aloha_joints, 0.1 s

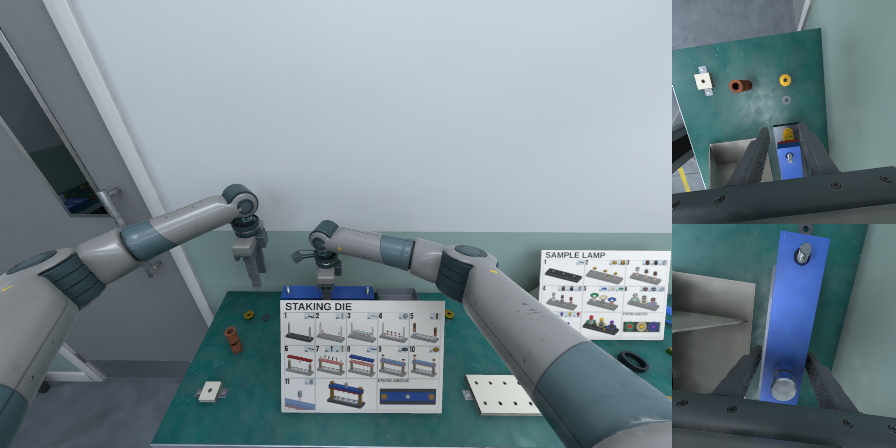R joints 74 8 -86 74 -106 87 -23, 656 23 921, 0 0 -100, 100 -2 0, 70. L joints 77 38 -75 92 80 -97 -38, 658 231 1028, 0 0 -100, 100 -1 0, 46. Torso joints 809. Base. Camera 147 1 1554, 84 -1 -55, -1 -100 0
[1.343, 0.655, -1.301, 1.604, 1.391, -1.700, -0.664, 0.36, 1.295, 0.146, -1.505, 1.293, -1.844, 1.521, -0.408, 0.55, 0.809, 0.000, 0.000, 0.000]

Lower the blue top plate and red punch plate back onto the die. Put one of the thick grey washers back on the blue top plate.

[1.342, 0.656, -1.301, 1.603, 1.390, -1.699, -0.665, 0.36, 1.297, 0.147, -1.504, 1.295, -1.842, 1.524, -0.407, 0.55, 0.809, 0.000, 0.000, 0.000]
